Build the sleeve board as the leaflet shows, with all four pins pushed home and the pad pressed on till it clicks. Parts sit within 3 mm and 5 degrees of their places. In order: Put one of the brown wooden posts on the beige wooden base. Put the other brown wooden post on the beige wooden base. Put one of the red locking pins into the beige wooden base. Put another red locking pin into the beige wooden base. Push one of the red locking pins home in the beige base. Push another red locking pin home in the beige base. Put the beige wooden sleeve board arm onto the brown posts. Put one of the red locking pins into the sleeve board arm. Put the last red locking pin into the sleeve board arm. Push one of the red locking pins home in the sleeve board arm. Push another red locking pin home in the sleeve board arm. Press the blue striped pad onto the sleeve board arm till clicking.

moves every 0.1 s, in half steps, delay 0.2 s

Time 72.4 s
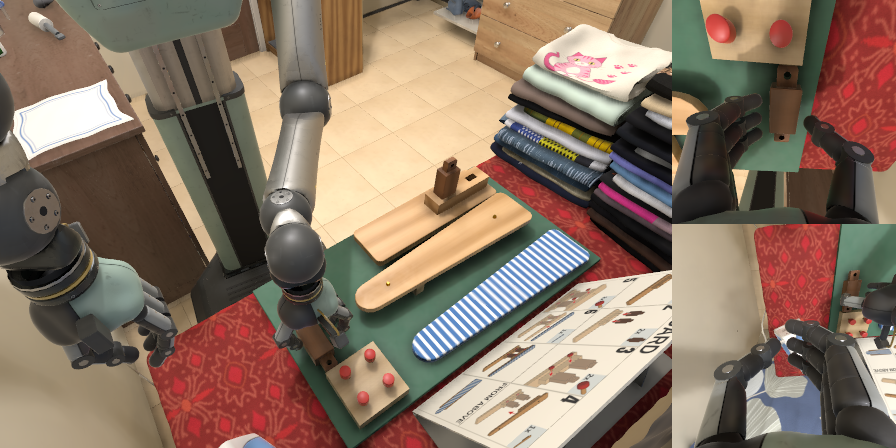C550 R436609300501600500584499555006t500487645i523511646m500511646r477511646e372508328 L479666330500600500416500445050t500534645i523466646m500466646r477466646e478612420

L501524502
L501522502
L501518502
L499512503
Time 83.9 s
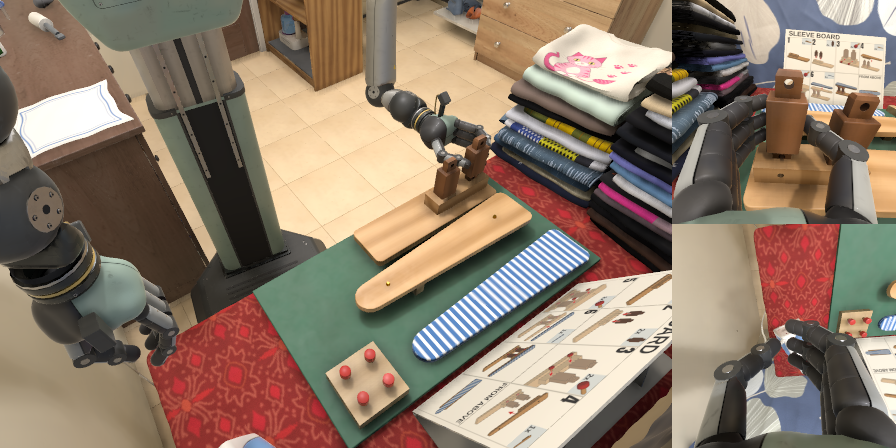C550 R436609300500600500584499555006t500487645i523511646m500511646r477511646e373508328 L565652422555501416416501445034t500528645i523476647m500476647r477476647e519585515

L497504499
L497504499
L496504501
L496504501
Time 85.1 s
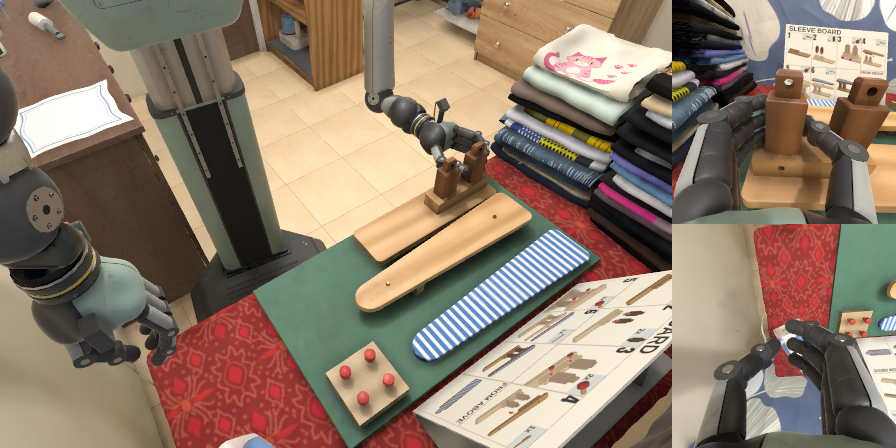C550 R436609300500600500584499555006t500487645i523511646m500511646r477511646e373508328 L565656422555501416416501445034t500527644i523476647m500476647r477476647e517589514

L496508501
hold
hold
hold
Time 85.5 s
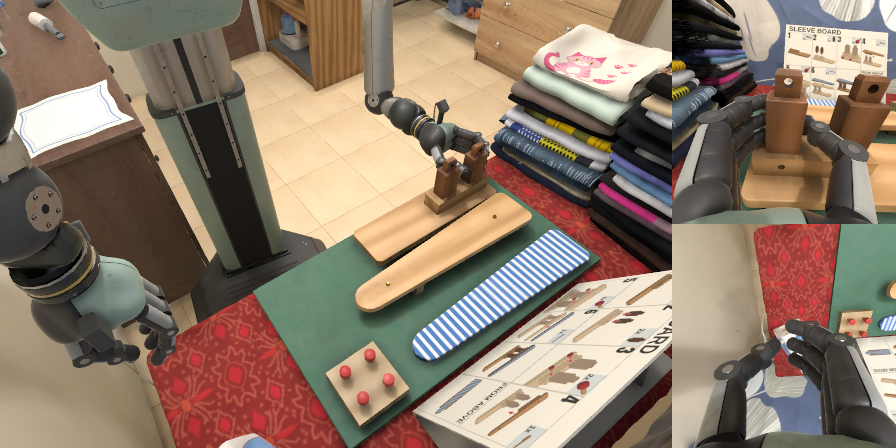C550 R436608300501600500584499555006t500487645i523511646m500511646r477511646e373508328 L565657422555500416416501445034t500527644i523475647m500476647r477476647e516589513

hold
L498498501500500500500
hold
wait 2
L498498501
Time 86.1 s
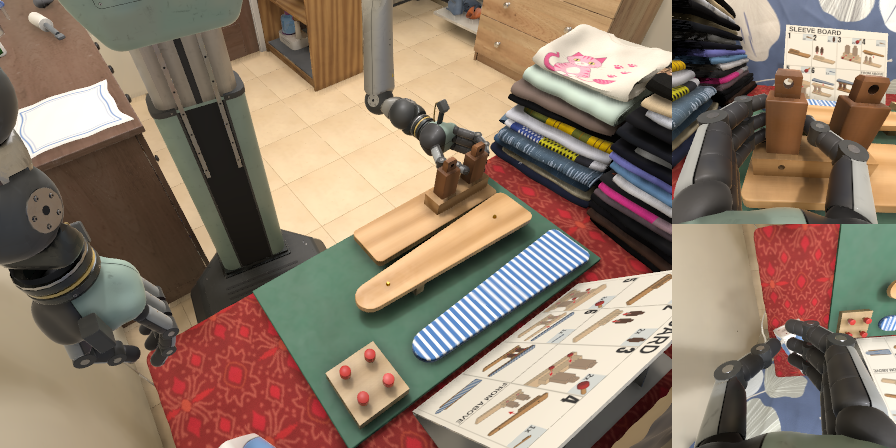C550 R436609300500600500584499555006t500487645i523511646m500511646r477511646e373508328 L565657422555500416416501445034t500527644i523476647m500476647r477476647e517589514

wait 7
Lt500482494i500511497m500511496r500510497
Lt500493498i500504499m500504499r500504499
Lt500501500i500499500m500499500r500499500
hold
Li500499500m500499500r500499500
Lt500501500i500499500m500499500r500499500
Lt500502500i500497500m500497500r500497500
Lt500507500i500493500m500493500r500493500
Lt500510500i500491500m500491500r500491500
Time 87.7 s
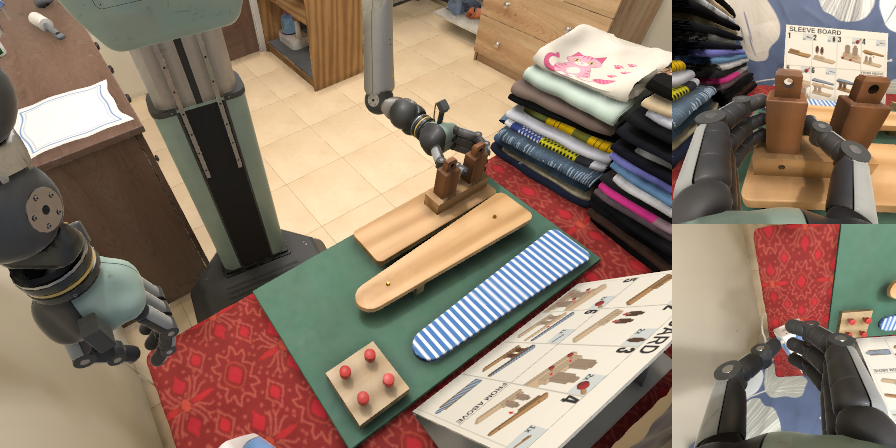C550 R436609300500600500584499555006t500487645i523511646m500511646r477511646e373508328 L565657422555500416416501445039t500530645i523473647m500473647r477473647e517589514

Lt500507500
Lt500503500
hold
hold
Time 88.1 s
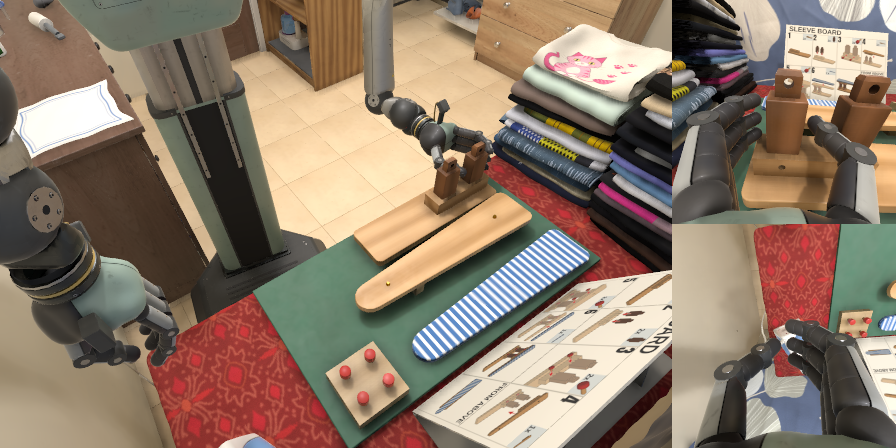C550 R436609300500600500584499555006t500487645i523511646m500511646r477511646e373508328 L565657422555500416416501445055t500538645i523464647m500464647r477465647e517589514

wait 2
L495500503
L492502506
L487500513501500502500
L484494523
L479492530
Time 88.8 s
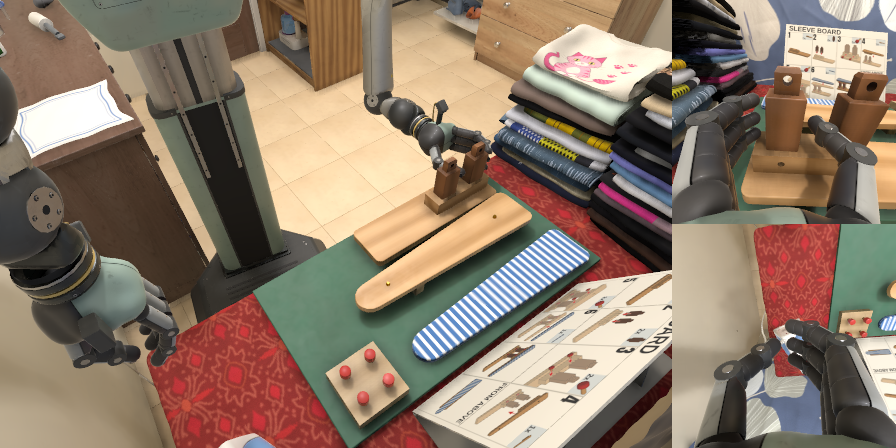C550 R436609300500600500584499555006t500487645i523511646m500511646r477511646e373508328 L563657424555500416416501445055t500538645i523464647m500464647r477465647e516589514

L476494533
L479494523
L486494512
L492496503
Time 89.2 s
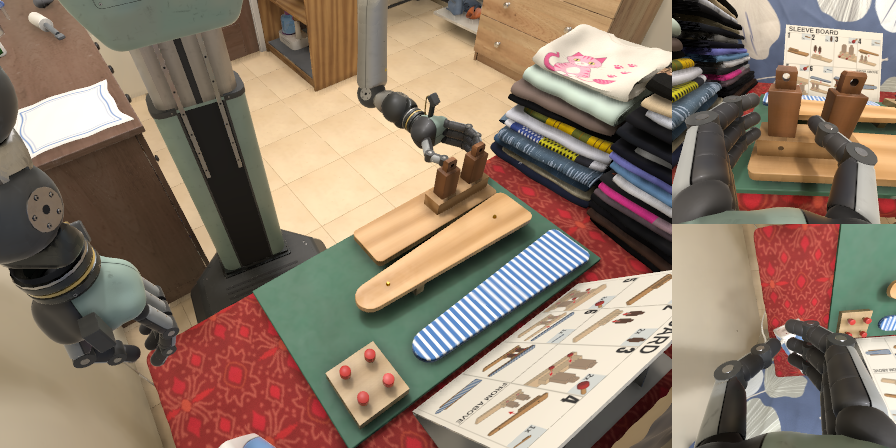C550 R436608300500600500584499555006t500487645i523511646m500511646r477511646e373508328 L559656430555501416416500445055t500538645i523464647m500464647r477465647e514587518

hold
hold
L489496502t500501500i500499500m500498500r500498500
L479492502t500505500i500495500m500495500r500495500
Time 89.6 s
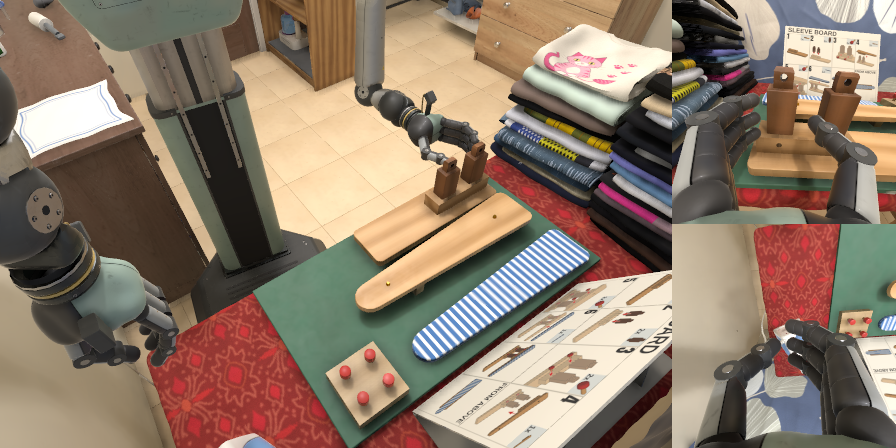C550 R436609300500600500584499555006t500487645i523511646m500511646r477511646e373508328 L559656430555501416416500445055t500538645i523464647m500464647r477465647e514586518

L472490497t500508500i500492500m500492500r500492500
L467492490t500511500i500489500m500490500r500489500
L465494483t500512500i500489500m500489500r500488500
L460494476t500512500i500488500m500488500r500488500
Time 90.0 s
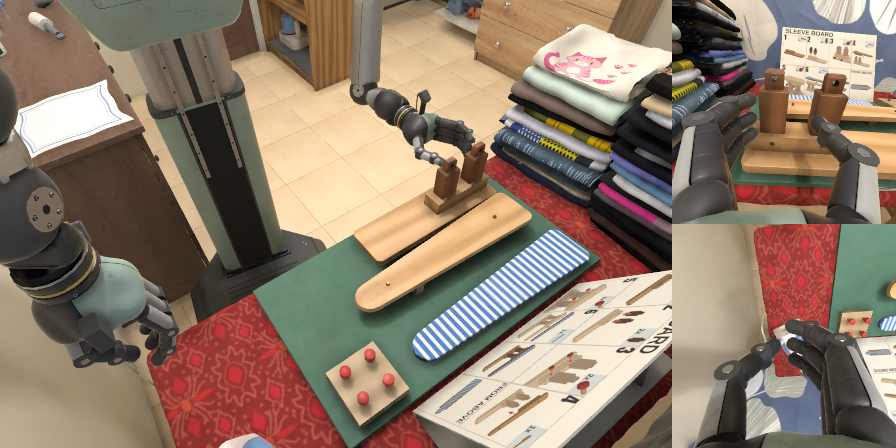C550 R436609300500600500584499555006t500487645i523511646m500511646r477511646e373508328 L553654428555501417417500445072t500546645i523455647m500456647r477455647e513586519

L454492470t500513500i500488500m500488500r500489500e496512493
L450492468t500512501i500488500m500488500r500489500
L445494467499498506500t500511500i500489499m500488499r500489499
L441494465501496512500t500511500i500489499m500489499r500489499
